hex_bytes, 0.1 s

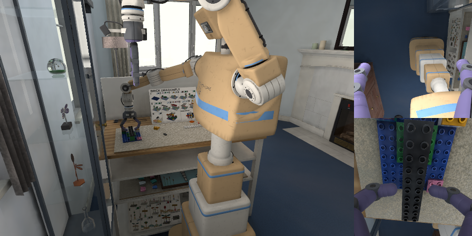R -319 570 1264, 2 100 -5, 94 0 33, 42, tips 0 -30 130, 0 29 130. L -125 95 602, -4 100 -1, -24 0 97, 126, tips 0 75 146, 0 -74 147. Base. Camera 641, 0 35 94, 100 1 0

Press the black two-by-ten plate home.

800800800800800800A9B800800800800800800800800800800800800000800800800800800800800800800
